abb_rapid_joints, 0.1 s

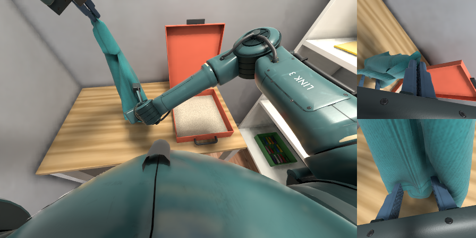R joints 94 2 -117 101 -149 56 99, 476 130 125, 65 40 -64, 53 -85 0, 48. L joints 133 41 -102 107 85 -78 -72, 520 155 450, 70 0 -71, 47 -75 47, 3. Torso joints 409. Base. Camera 103 -10 529, 60 -8 -80, -13 -99 0
T_ROB_R: MoveAbsJ [94.3,1.6,-117.4,101.0,-149.4,55.7,98.9], vmax, fine, tool0;
T_ROB_R: g_MoveTo 47.7;
T_ROB_L: MoveAbsJ [132.9,40.7,-101.8,106.8,85.1,-78.0,-71.7], vmax, fine, tool0;
T_ROB_L: g_MoveTo 3.4;
Set_torso [409.0];
Set_base [0.0,0.0,0.0];

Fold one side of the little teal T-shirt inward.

T_ROB_R: MoveAbsJ [94.2,0.7,-117.1,98.9,-148.4,54.7,97.8], vmax, fine, tool0;
T_ROB_L: g_MoveTo 0.0;
